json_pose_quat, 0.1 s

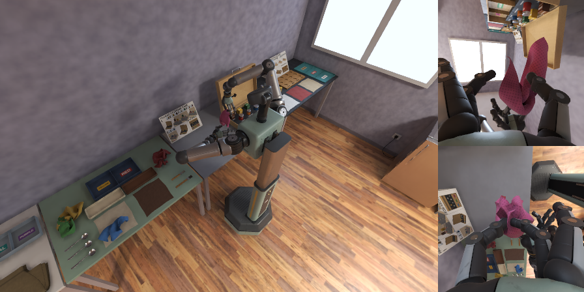R 467 -80 484, 0 0 -100, -100 0 0, 0, tips 0 -12 143, 23 77 145, 0 5 143, -23 78 145. L 418 -7 348, 24 -96 -17, 97 24 0, 55, tips 0 37 145, 23 -101 131, 0 -35 147, -23 -99 133. Base. Camera -516 891 1618, 49 -43 -76, -67 -74 -1
{"right": {"position": [0.467, -0.080, 0.484], "rotation": [0.000, 0.707, -0.707, -0.002], "gripper": 0.000, "thumb": [0.000, -0.012, 0.143], "index": [0.023, 0.077, 0.145], "middle": [0.000, 0.005, 0.143], "ring": [-0.023, 0.078, 0.145]}, "left": {"position": [0.418, -0.007, 0.348], "rotation": [0.508, 0.472, 0.602, -0.395], "gripper": 0.055, "thumb": [0.000, 0.037, 0.145], "index": [0.023, -0.101, 0.131], "middle": [0.000, -0.035, 0.147], "ring": [-0.023, -0.099, 0.133]}, "base": [0.000, 0.000, 0.000]}

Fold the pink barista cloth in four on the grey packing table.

{"right": {"thumb": [0.000, 0.005, 0.135], "index": [0.023, 0.078, 0.145], "middle": [0.000, -0.016, 0.131]}, "left": {"position": [0.423, -0.020, 0.345], "gripper": 0.038, "thumb": [0.000, 0.032, 0.144], "index": [0.023, -0.101, 0.130], "middle": [0.000, -0.027, 0.146], "ring": [-0.023, -0.102, 0.131]}}
